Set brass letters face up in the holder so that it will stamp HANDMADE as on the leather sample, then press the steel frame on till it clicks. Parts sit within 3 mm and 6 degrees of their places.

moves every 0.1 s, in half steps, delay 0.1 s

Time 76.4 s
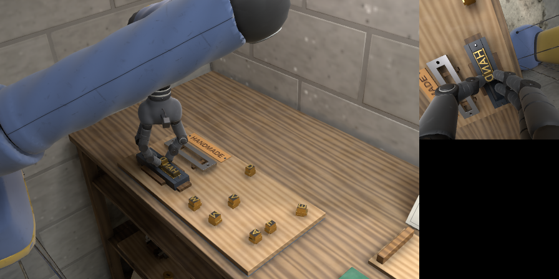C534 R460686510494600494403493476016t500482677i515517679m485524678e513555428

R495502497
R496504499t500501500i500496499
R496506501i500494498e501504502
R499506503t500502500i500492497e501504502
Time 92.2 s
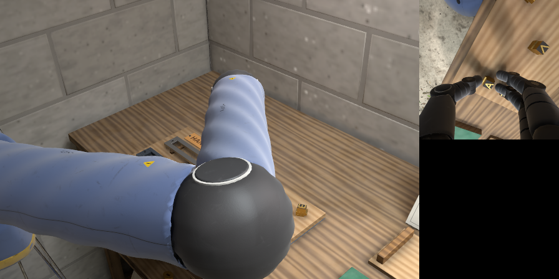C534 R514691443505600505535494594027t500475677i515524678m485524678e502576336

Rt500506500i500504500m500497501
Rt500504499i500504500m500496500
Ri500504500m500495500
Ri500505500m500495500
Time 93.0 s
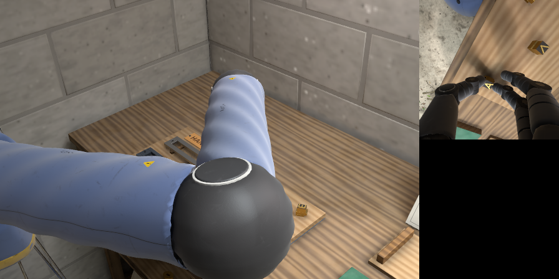C534 R515691443505600505535494594022t500481677i515534678m485517679e502576335

Rt500505498m500492497
Rt500506498
Rt500507498
R496486501
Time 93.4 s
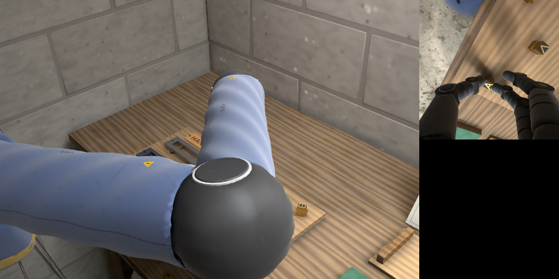C534 R515691443505600505535494594023t500481677i515538678m485517679e502576335

R496472501e492484496
R495452504500498500500
R492440509500492500500
R482452523498474501500
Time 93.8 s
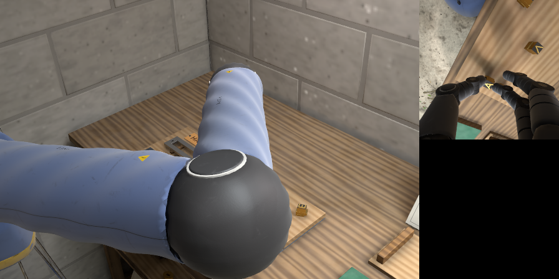C534 R514685443505600505534494594023t500482677i515538678m485517679e501573335

R466474538498454501500
R453490557500434500500e519482544
R443496569500418500500e524480555
R438496575500412500500e527480571
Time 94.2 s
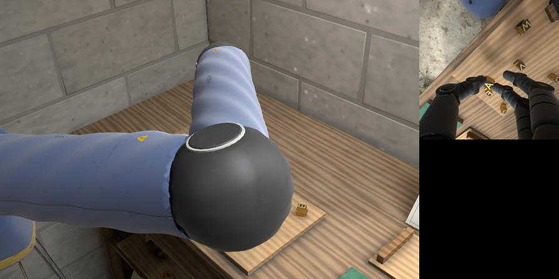C534 R508679451503600506503494600023t500482677i515538678m485517679e503568341

R436498575500410500500e528482573
R436498575501408502500e527484577
R438498575501408502500e524484581
R438496575501410502500e522484587
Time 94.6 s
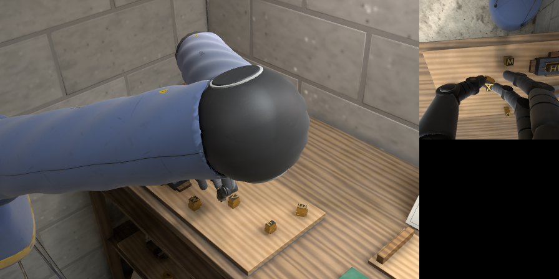C534 R493679469498600506433495574023t500482677i515538678m485517679e510561364

R437496573501410502500e519484591
R438496575502410499500e516482596
R439496577503410501500e512484601
R439496577501410502500e509484604
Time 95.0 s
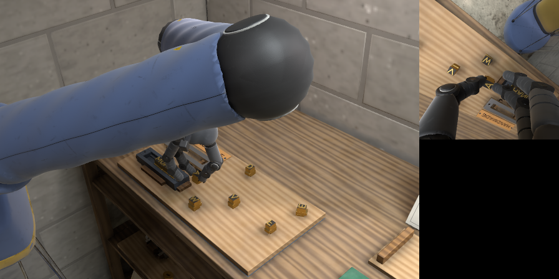C534 R482679483495600504403495523023t500482677i515538678m485517679e513557381

R438496575500410500500e504484608
R436496575500410500500e497482614
R437496577503410501500e490482613
R436498575503412501500e483482611
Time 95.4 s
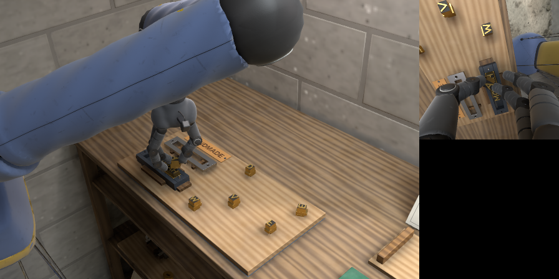C534 R469679499494600499410494457023t500482677i515538678m485517679e514552407

R440498568500418500500
R453504555500434500500
R466510538503454501500
R483512518503476501500
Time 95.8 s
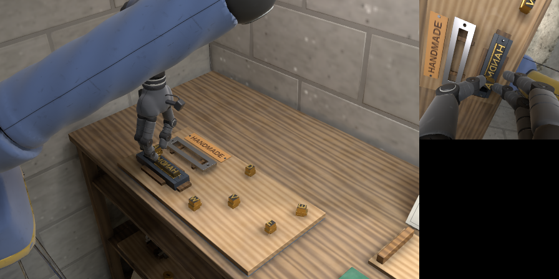C534 R457679514495600495450493414023t500482677i515538678m485517679e509548431

R494508506
R496504501500498500500
hold
hold
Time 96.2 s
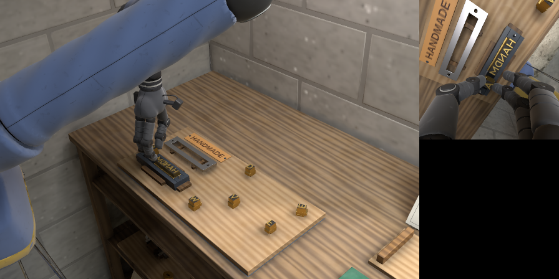C534 R455682516495600495461494408023t500482677i515538678m485517679e509550436

hold
R498498501
hold
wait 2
R503506497501496497500
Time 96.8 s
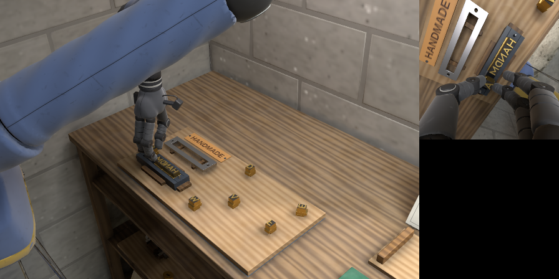C534 R455682516495600495460494408023t500482677i515538678m485517679e509550435

R506512494503490497500
R506512494
R503510495
R496508495
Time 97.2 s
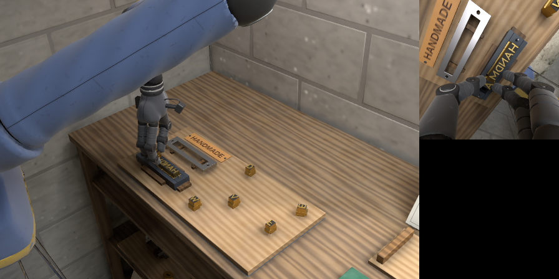C534 R457685515496600497464496407023t500482677i515538678m485517679e510551434

R492504496
R493502498
R495502497e499496498
R497504499
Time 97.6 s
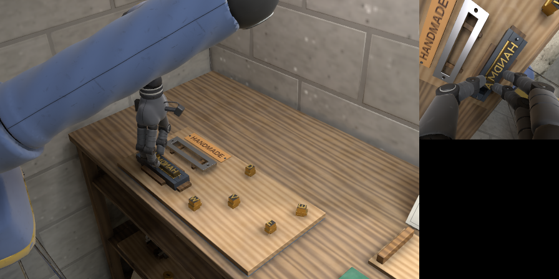C534 R456686514496600497464496407023t500482677i515538678m485517679e510552434

R498504501t500500499m500497499
R499506503m500495499
R499506504m500493498
Rt500503499
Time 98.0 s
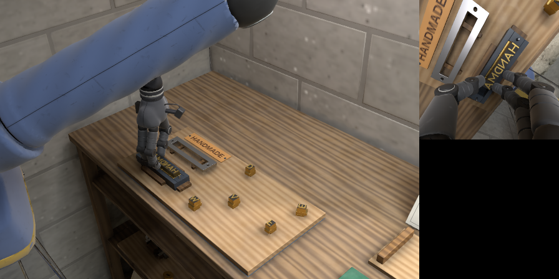C534 R456688514496600497464496407024t500481676i515538678m485517679e510552435

Rt500503500
Rt500504500m500492497
hold
Rt500503500m500494498
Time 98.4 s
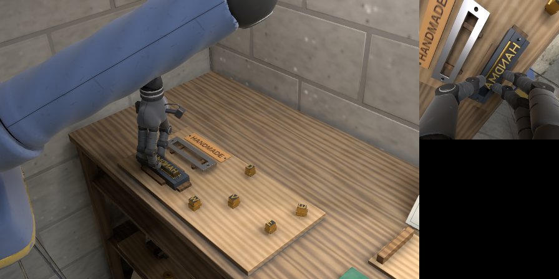C534 R456688514497600497464496407023t500482677i515538678m485517679e510552435

R498500501t500501500m500498499
R498498501t500499500i500501500m500501500
R498496501t500497500i500502500m500502500
R498490501i500501500
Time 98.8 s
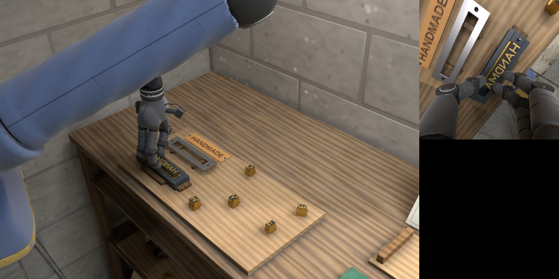C534 R456687514496600497464496407025t500481677i515539678m485519679e510552435

R498474501i500497500
R504464499i500495500
R525470494t500495500i500493500m500506500
R553482489500498500500i500493500m500505499
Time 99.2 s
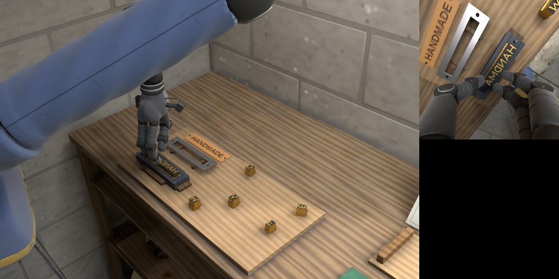C534 R459682514497600497464496407027t500478677i515535678m485521679e510549431

R586492480i500493500
R608498476498498501500i500493500e512504433
R618500476i500494500e509504438
R621500478e507506443
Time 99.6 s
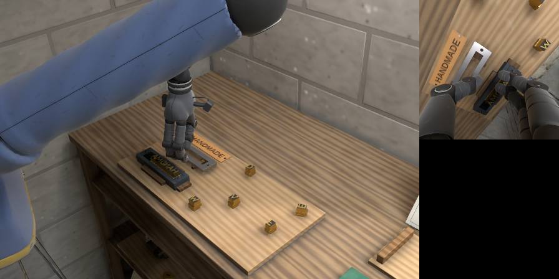C534 R478681509495600496466495406029t500474677i515527678m485524678e512549421

R621498478499498498500
R623496477
R619498478499498498500
R607502480e504508480
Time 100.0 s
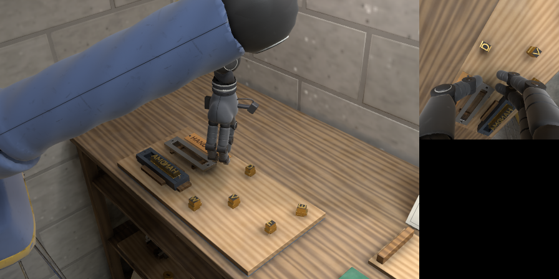C534 R505681504495600496467495406027t500474677i515524678m485524678e513551409

R577508485e503506491
R546512491499500498500
R518512496
R504508499
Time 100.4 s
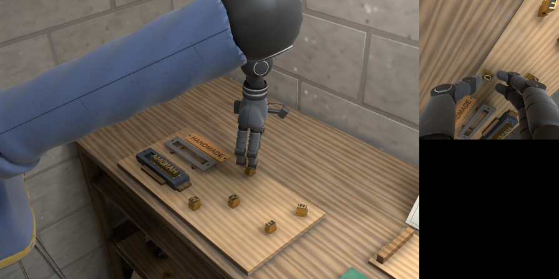C534 R520684501494600496467494406027t500474677i515524678m485524678e514552406

R498504501
hold
R496500501
hold
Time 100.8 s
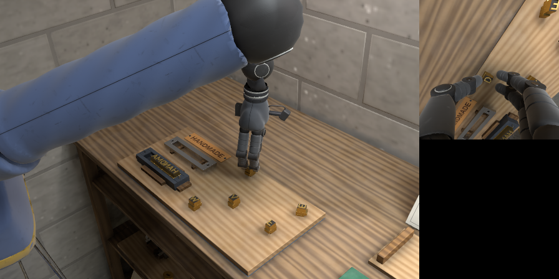C534 R520685501495600496467494406027t500474677i515524678m485524678e514553406

hold
hold
R499504503
R499512503
R498518501500498500500
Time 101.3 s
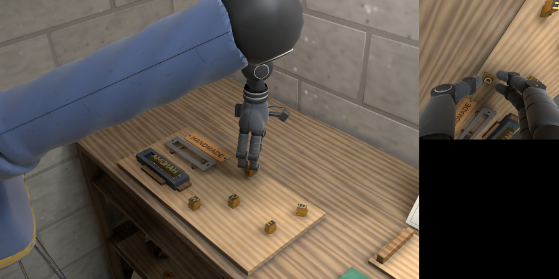C534 R520686501495600496467494406027t500474677i515524678m485524678e514554406

R498518501
R498514501
R498508501
hold
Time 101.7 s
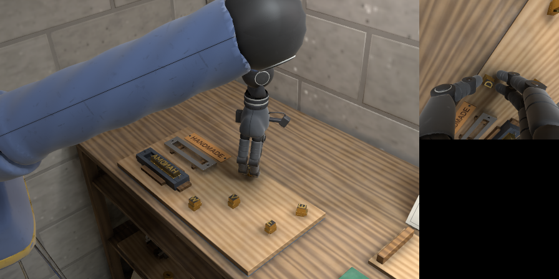C534 R520690501495600496468494405027t500474677i515524678m485524678e515556407

hold
R496498501
hold
hold
R498498501
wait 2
R497498499
hold
R498498501
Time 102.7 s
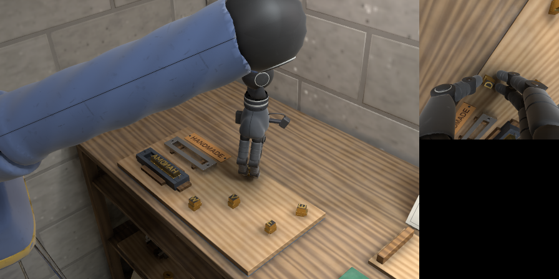C534 R520691501495600496468494405027t500474677i515524678m485524678e516557407

hold
Rt500506500m500497501
hold
Rt500506500m500496501
Rm500495500
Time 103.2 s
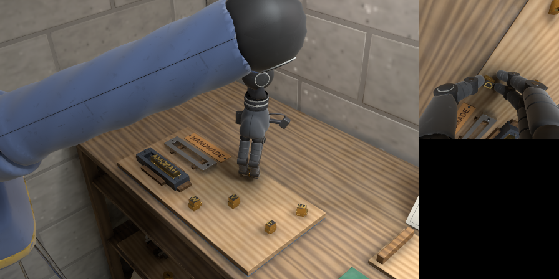C534 R520691501495600496468494405020t500480677i515524678m485522679e516557407

Rm500494499
Rt500502500m500494499
Rt500503499m500493498
Rt500504498m500493498
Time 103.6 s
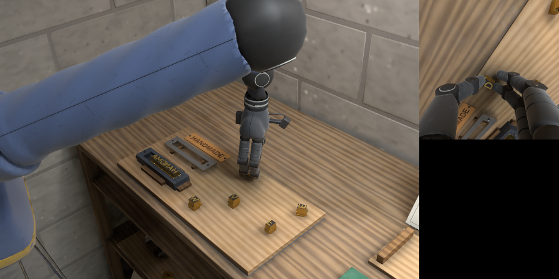C534 R520691501495600496468494405018t500481677i515524678m485518679e516557407

Rm500492498
Rt500505497m500492497
Rt500506497
hold
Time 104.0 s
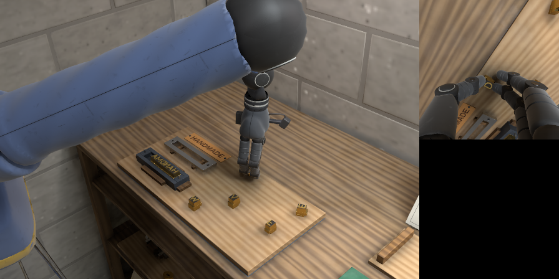C534 R520691501495600496468494405017t500481676i515524678m485517679e516557407

hold
R498486501
R496474501
R496454501499502498500
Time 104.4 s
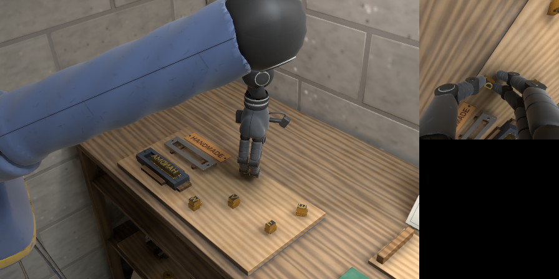C534 R520690501495600496468494405016t500482676i515524678m485517679e515557407

R492440502499508498500
R481448506500522500500e491480492
R467470509499540503500e499496496
R454488513498558501500e507516496
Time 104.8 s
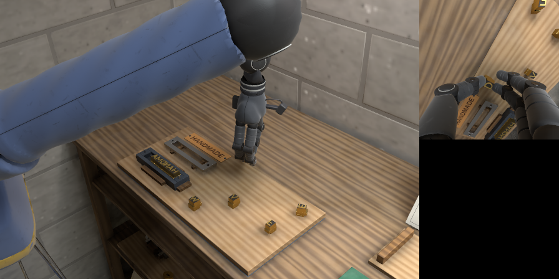C534 R518680502495600496457495410016t500482676i515524678m485517679e513552405

R442496517500572500500e509522495
R438498516500578500500
R436496517500580500500
R436496517501580502500
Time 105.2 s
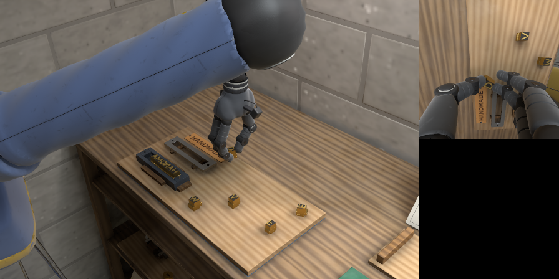C534 R506679505494600499417495445016t500482676i515524678m485517679e514554404

R437498518501580502500e509524501
R436498517501580502500e506518506
R436498517500578500500e507518508
R436496517500578500500e506518513
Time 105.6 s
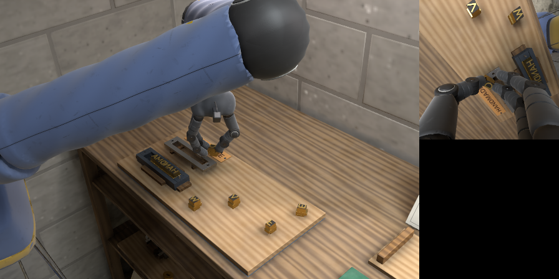C534 R492679509495600503400495501016t500482676i515524678m485517679e516559404

R438498516501578502500e506518517
R438498516501578502500e505516522
R440496515501576502500e504514524
R439496513500574500500e502510531
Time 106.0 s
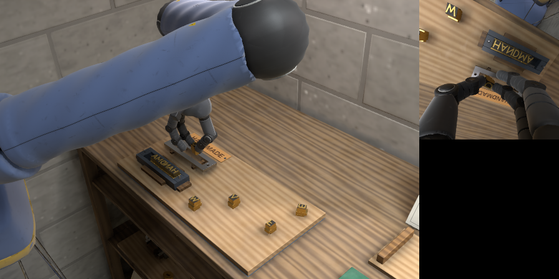C534 R479679512497600506417494556016t500482676i515524678m485517679e517561409

R438496516500576500500e500508540
R438498516501576502500e497504543
R438498516501576502500e496500546
R438498516501576502500
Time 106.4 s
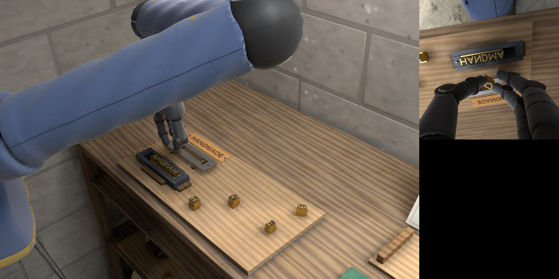C534 R467679515501600507460494592016t500482676i515524678m485517679e517562418

R436498517500576500500
R439498518498576501500
R440500517498572501500e486496566
R454506513500556500500e481478550
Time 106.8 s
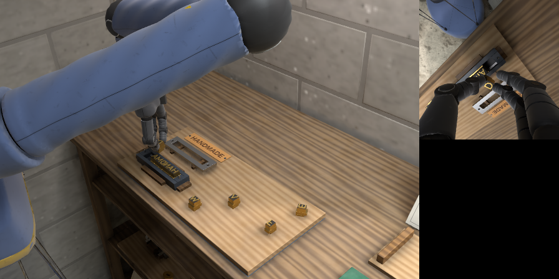C534 R454679519504600505516495599016t500482676i515524678m485517679e515562432

R467510509500538500500e478466537
R482510504501520502500e488480514
R494508500501508502500e498500501
R500504500e503508495
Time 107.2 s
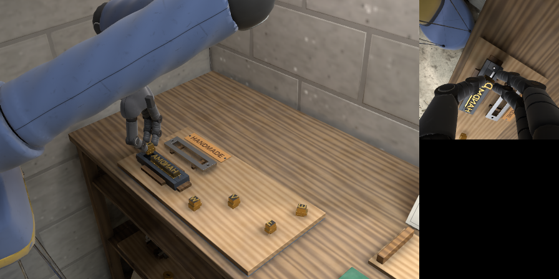C534 R448682520505600504539495592016t500482676i515524678m485517679e510556442

Re503508497
hold
R496498501
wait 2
R500504500501496497500
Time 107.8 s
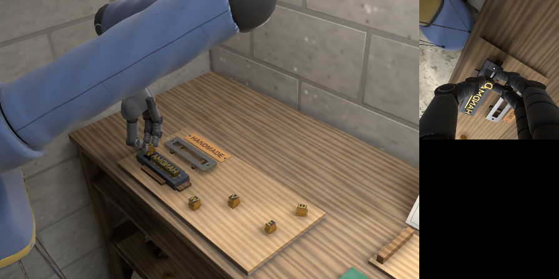C534 R448682520504600504540495592016t500482676i515524678m485517679e510557442

R503512497501494497500
R503512497
R501510497
R497506497
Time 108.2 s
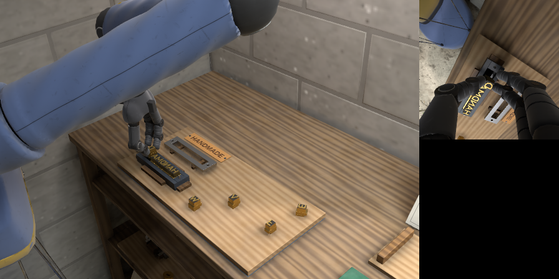C534 R449684520505600505537494593016t500482676i515524678m485517679e511558441

R494502496
R494500496
R495502497
R496506499
